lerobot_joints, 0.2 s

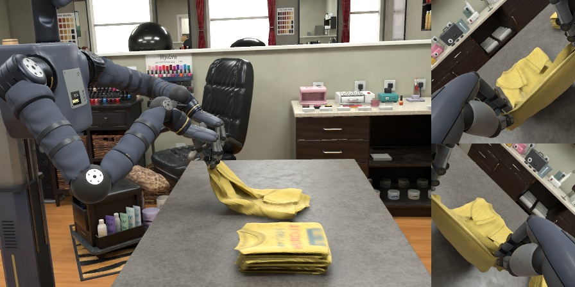R joints 36 18 -49 115 14 -84 42, 521 -9 173, 14 9 -99, 95 28 16, 0, tips 10 43 124, 19 50 125, 2 54 128, -13 47 122, -28 49 109. L joints 56 58 -72 124 32 -60 60, 516 170 173, 15 -9 -99, -96 24 -16, 0, tips 16 -37 125, 20 -53 126, 4 -51 126, -13 -47 122, -28 -49 110. Torso joints 754. Base. Camera 702 -1343 543, -12 97 -23, 99 11 -4
{"right_j1.pos": 36.3, "right_j2.pos": 18.5, "right_j3.pos": -49.4, "right_j4.pos": 114.8, "right_j5.pos": 14.0, "right_j6.pos": -84.1, "right_j7.pos": 42.2, "right_grip.pos": 0, "right_thumb_x.pos": 9.7, "right_thumb_y.pos": 42.7, "right_thumb_z.pos": 124.3, "right_index_x.pos": 18.8, "right_index_y.pos": 50.4, "right_index_z.pos": 125.5, "right_middle_x.pos": 2.1, "right_middle_y.pos": 54.3, "right_middle_z.pos": 127.5, "right_ring_x.pos": -12.7, "right_ring_y.pos": 47.0, "right_ring_z.pos": 121.7, "right_little_x.pos": -28.0, "right_little_y.pos": 48.5, "right_little_z.pos": 109.5, "left_j1.pos": 55.9, "left_j2.pos": 57.6, "left_j3.pos": -71.6, "left_j4.pos": 123.5, "left_j5.pos": 32.4, "left_j6.pos": -60.1, "left_j7.pos": 59.7, "left_grip.pos": 0, "left_thumb_x.pos": 15.7, "left_thumb_y.pos": -36.7, "left_thumb_z.pos": 125.0, "left_index_x.pos": 19.7, "left_index_y.pos": -53.4, "left_index_z.pos": 126.4, "left_middle_x.pos": 3.7, "left_middle_y.pos": -50.7, "left_middle_z.pos": 125.8, "left_ring_x.pos": -12.8, "left_ring_y.pos": -47.0, "left_ring_z.pos": 122.0, "left_little_x.pos": -27.6, "left_little_y.pos": -48.9, "left_little_z.pos": 109.6, "t1.pos": 754.4, "forward.pos": 0.0, "left.pos": 0.0, "turn_left.pos": 0.0}

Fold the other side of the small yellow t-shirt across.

{"right_j1.pos": 32.3, "right_j2.pos": 19.6, "right_j3.pos": -51.6, "right_j4.pos": 118.0, "right_j5.pos": 8.5, "right_j6.pos": -82.6, "right_j7.pos": 44.4, "right_grip.pos": 0, "right_thumb_x.pos": 18.2, "right_thumb_y.pos": 66.7, "right_thumb_z.pos": 113.9, "right_index_x.pos": 19.8, "right_index_y.pos": 36.7, "right_index_z.pos": 119.8, "right_middle_x.pos": 4.4, "right_middle_y.pos": 42.4, "right_middle_z.pos": 121.5, "right_ring_x.pos": -12.6, "right_ring_y.pos": 47.2, "right_ring_z.pos": 121.6, "right_little_x.pos": -27.9, "right_little_y.pos": 48.5, "right_little_z.pos": 109.4, "left_j1.pos": 51.6, "left_j2.pos": 59.5, "left_j3.pos": -72.3, "left_j4.pos": 126.4, "left_j5.pos": 25.5, "left_j6.pos": -58.4, "left_j7.pos": 62.6, "left_grip.pos": 0, "left_thumb_x.pos": 18.1, "left_thumb_y.pos": -62.5, "left_thumb_z.pos": 114.3, "left_index_x.pos": 19.7, "left_index_y.pos": -38.3, "left_index_z.pos": 120.9, "left_middle_x.pos": 4.4, "left_middle_y.pos": -43.7, "left_middle_z.pos": 122.3, "left_ring_x.pos": -12.8, "left_ring_y.pos": -47.8, "left_ring_z.pos": 121.9, "left_little_x.pos": -27.7, "left_little_y.pos": -49.3, "left_little_z.pos": 109.6, "t1.pos": 754.4, "forward.pos": 0.0, "left.pos": 0.0, "turn_left.pos": 0.0}
